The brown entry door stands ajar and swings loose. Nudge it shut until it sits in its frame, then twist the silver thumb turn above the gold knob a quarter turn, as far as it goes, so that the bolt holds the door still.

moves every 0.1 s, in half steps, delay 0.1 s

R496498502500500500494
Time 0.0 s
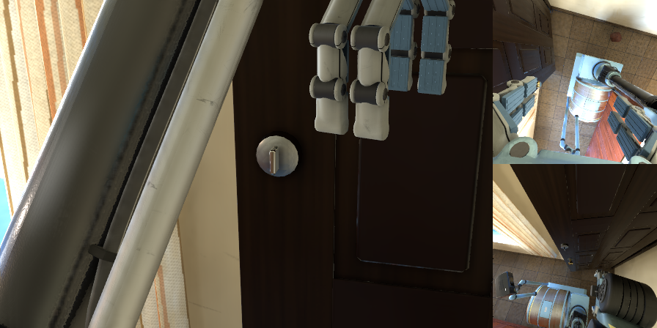C520 R525530360500600500447500415120

R495500512500496496500
R492504521501490492483
R487508535503484484500
R484510547506478478486
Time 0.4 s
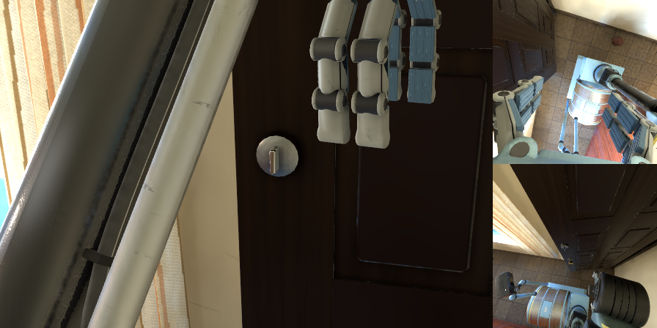C520 R524531363504600501452503412103

R482510553506472476500
R482512555506472476486
R482512555508472475500
R482512555508472475487
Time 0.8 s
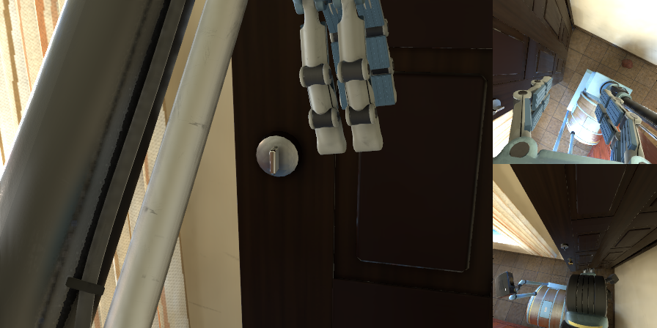C520 R521534373521597507471513405080

R482512555508470477500
R482514557506470476487
R480514555506472474500
R480512555508472475487
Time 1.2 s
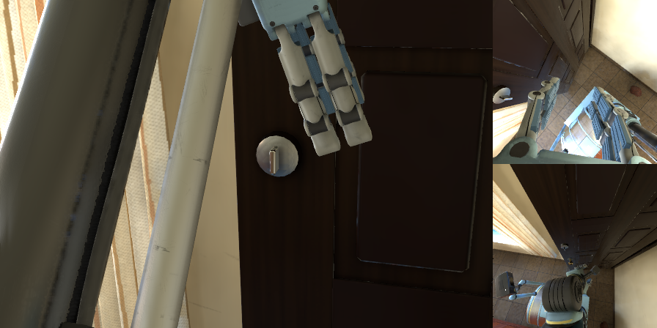C520 R519537385537591518496521402058

R482512553508472477500
R482512553506472476487
R480512553506470476500
R480512553506470476495
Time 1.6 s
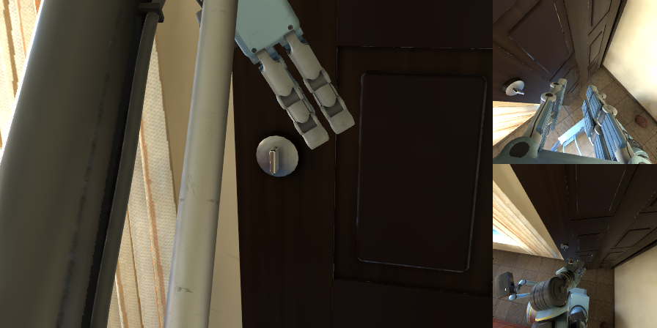C520 R515539396548582531520524405035

R482512555508472477500
R482514555508472477500
R480514551506472474500
R480512553506472474500
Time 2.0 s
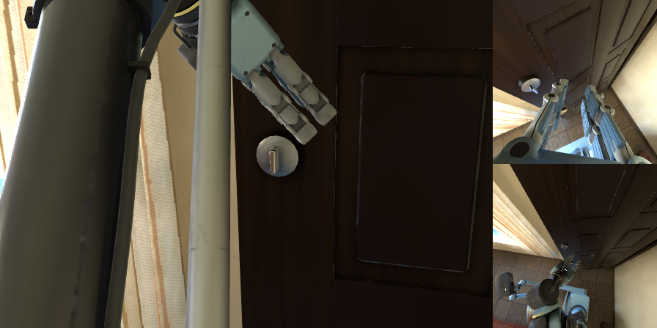C520 R512542407554571545544522413032

R482512553506470476500
R482512553506470476500
R480512553506472474500
R480514553506472474500
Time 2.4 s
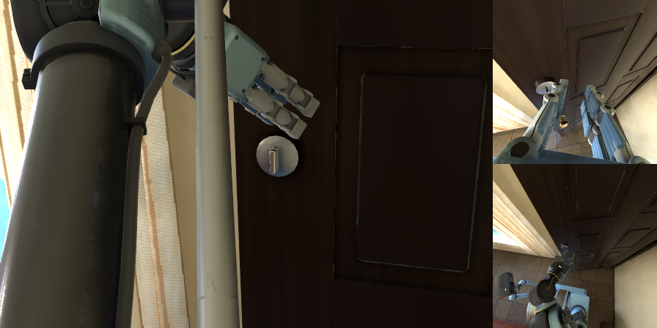C520 R509545419555558560565515425032

R482514551506470474500
R482512551506470476500
R482510545506474478500
R485508537505480484500
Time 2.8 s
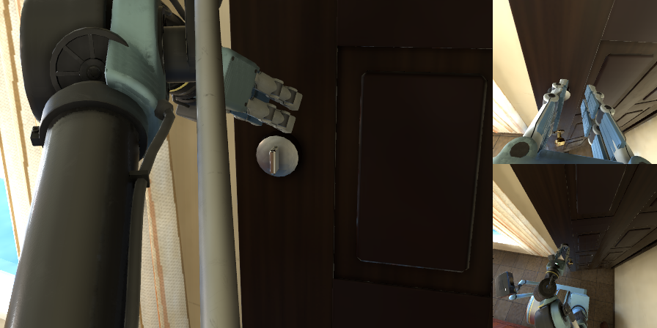C520 R506548430551545573581504441032

R492506521503488490500
R495502510
hold
hold
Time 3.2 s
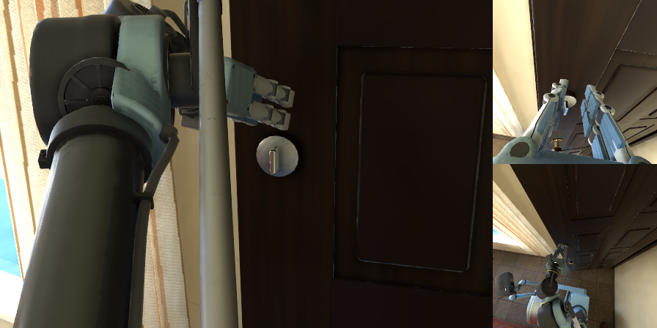C520 R505549433548540578585500447032

hold
hold
hold
R494500504
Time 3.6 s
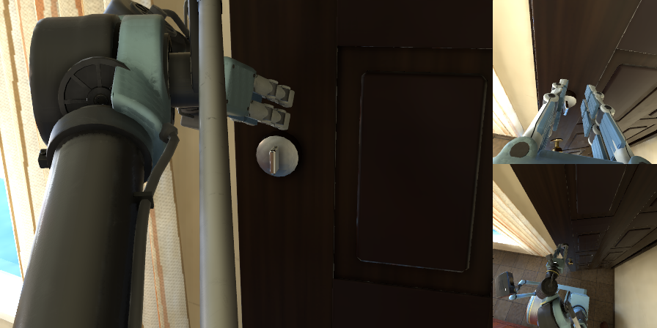C520 R505548433548540578585500447032

hold
hold
R498500504
R503502516
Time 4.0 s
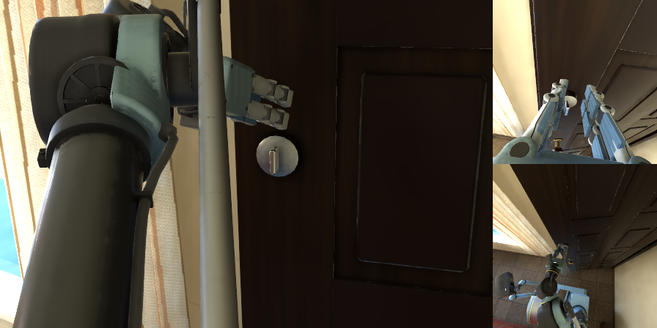C520 R504548433548541578585500447032

R508502531500500498500
R513502545502500498500
R514502549
R516502549502500498500
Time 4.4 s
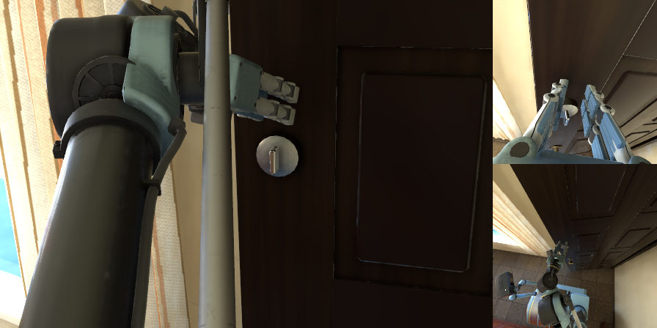C520 R507549441548539578585500447032

R516502547502500498500
R519504560502500498500
R521506568502502498500
R521504572502502498500
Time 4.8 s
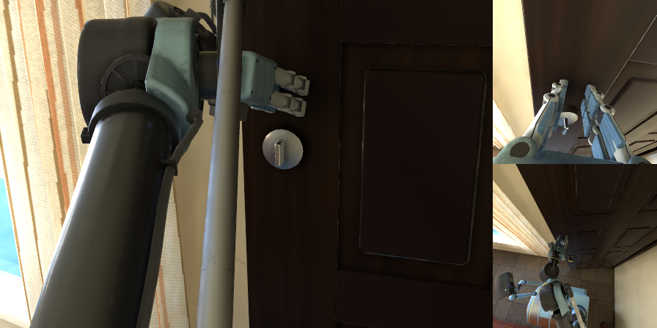C520 R511549452549537579585500447032

R521504572502500498500
R521504570504500498500
R521502566
R519502560502500498500
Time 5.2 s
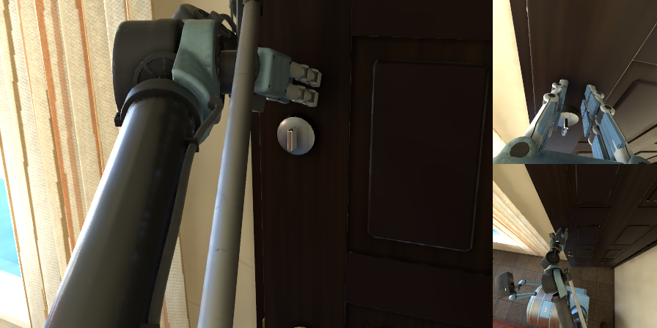C520 R517550467550535579585500447032

R520504554502500498500
R518502550502500498500
R519502546502500498500
R517502541502500498500
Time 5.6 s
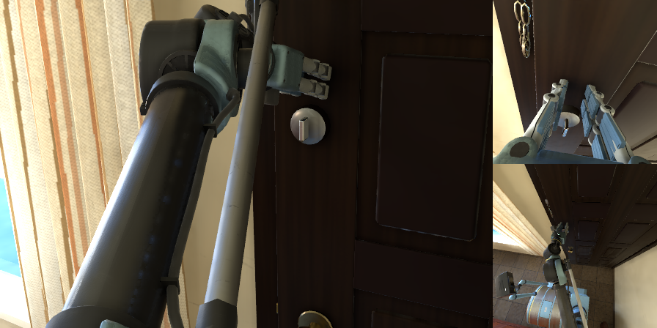C520 R521551477550534580585500447032

R515502537
R512502531
R510502529502500498500
R508500523
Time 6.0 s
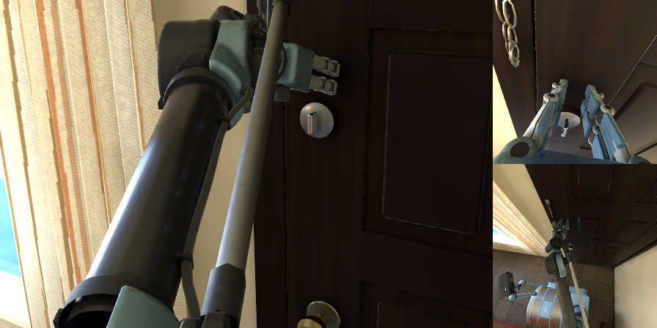C520 R526551485550532580585500447032

R508500521
R507500517
R503502514
R499500508
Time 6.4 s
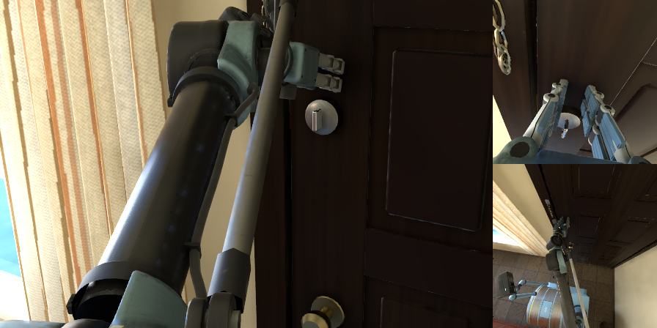C520 R528551489551531580585500447032

R500500506
hold
hold
R492502493502500498500
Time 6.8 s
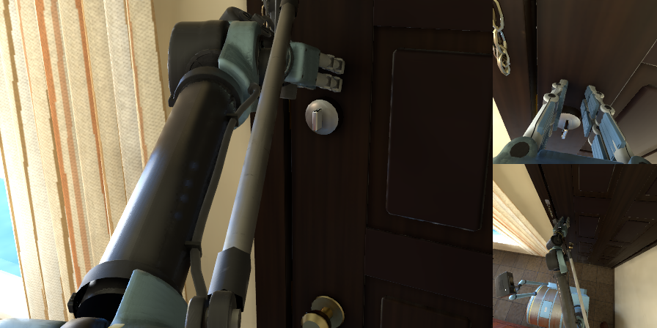C520 R528551489550531580585500447031

R483506481504500498500
R474518468506500496500
R473532466508500495500
R478546476511500493500
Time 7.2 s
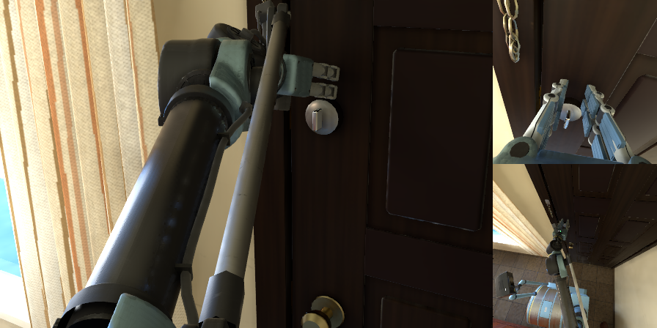C520 R526553485551528581585500447032

R489556491509500493500
R498554502508500495500
R499544508508498497500
R501532510506498496500
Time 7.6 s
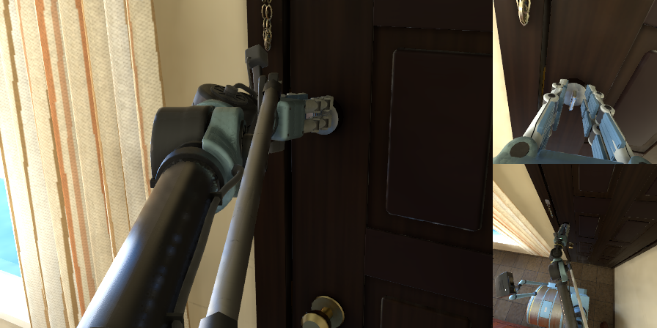C520 R523565482552517583585500447032

R503520510504500496500
hold
R498502504500500500500
R498500502500500500468
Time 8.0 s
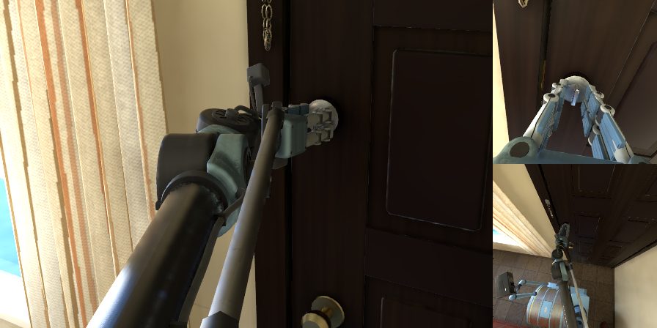C520 R524569484552514584585500447032

hold
hold
hold
hold
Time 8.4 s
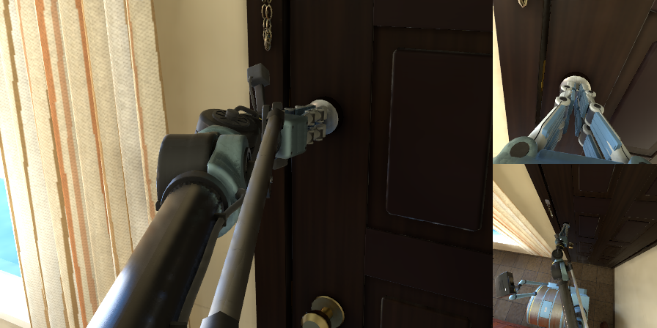C520 R524569484552514584585500447008

hold
hold
hold
R500498504
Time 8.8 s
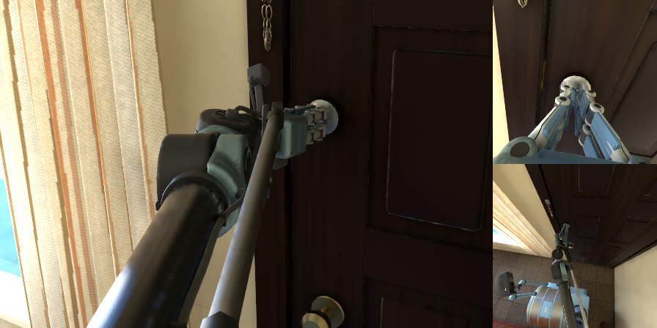C520 R524569484552514584585500447008

hold
hold
R500498504516504525500
R500498504534508555500
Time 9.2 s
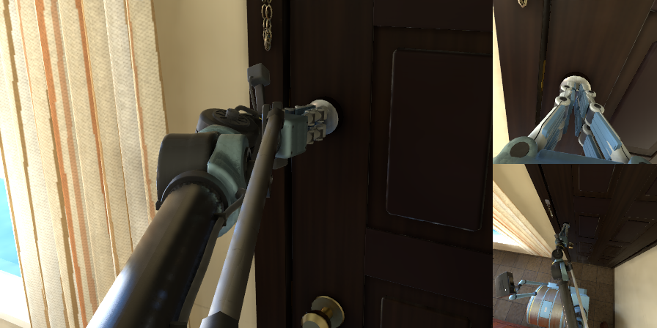C520 R524569484552514584585500447008

R500498504546512576500
R500498504553516588500
R500498504557518595500
R500498504557518595500
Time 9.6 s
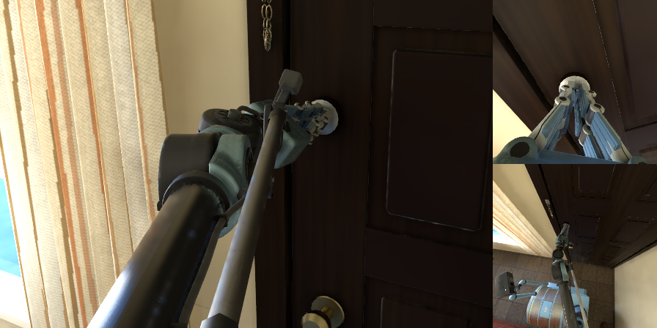C520 R524569484551514585560565453009

R500498502551516588500
R498498502546514578500
R498500502536512559500
R498500502523510540500
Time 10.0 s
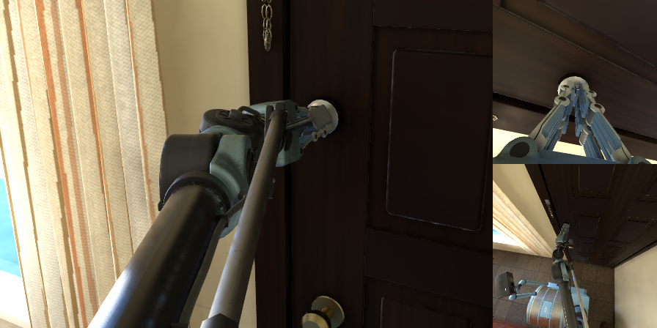C520 R524569484551513585504598482009

R498498502510506523500
hold
hold
R498500502502502504517
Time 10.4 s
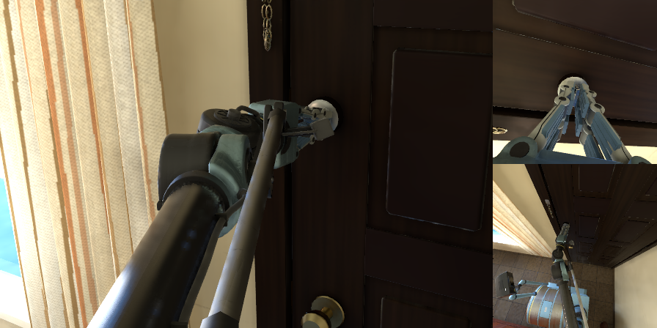C520 R524569484552513585492599489009

hold
hold
hold
R496498500500502502524
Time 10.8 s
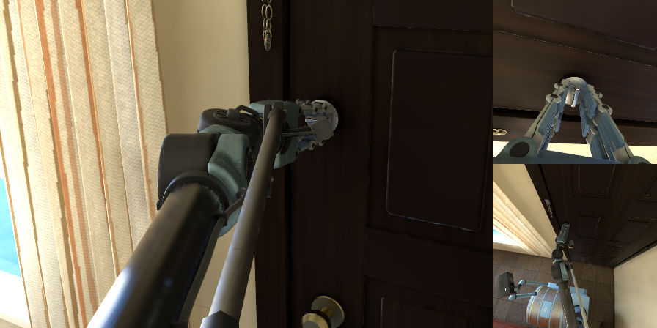C520 R524569484552514584491599490026

R487496483
R475494464500500498538
R462490443496498494500
R451488428493498487539
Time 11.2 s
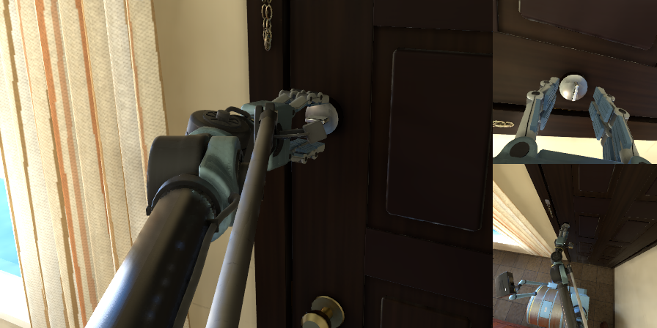C520 R522568480553513584491599490062

R450486424491498485500
R453488430491498485534
R464490445491498487500
R473494462493498489500
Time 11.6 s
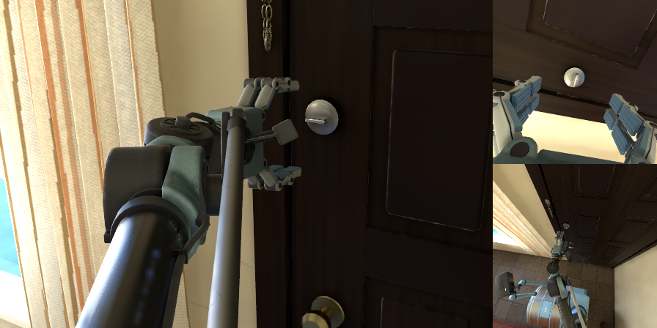C520 R512565464552513584500599484110

R485496483
hold
hold
hold
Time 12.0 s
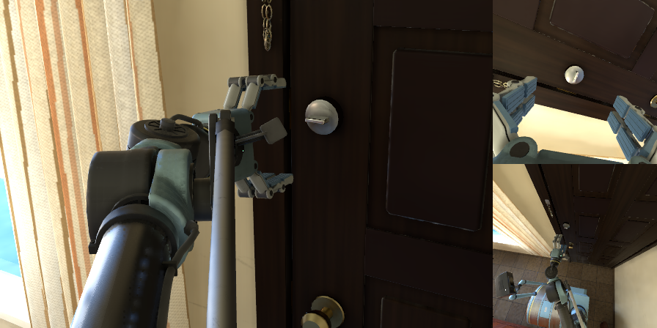C520 R509564459552514584505598481120

hold
hold
hold
hold
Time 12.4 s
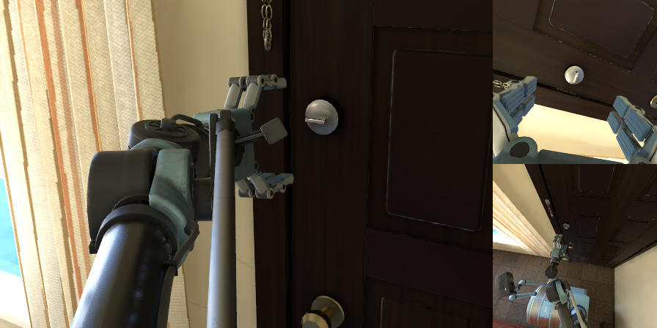C520 R509564459552514584505598481120

hold
hold
hold
hold
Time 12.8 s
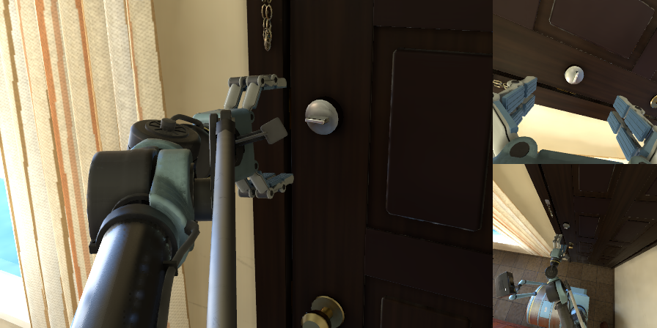C520 R509564459552514584505598481120

hold
hold
hold
hold
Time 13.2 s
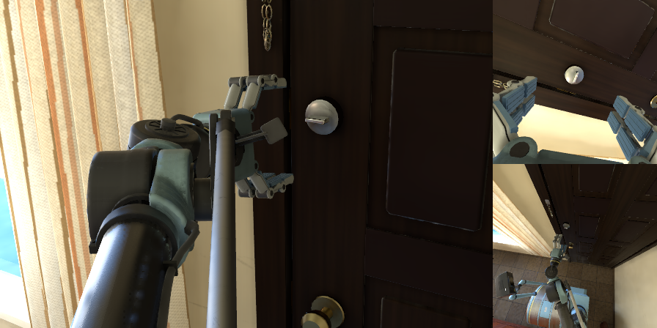C520 R509564459552514584505598481120

done
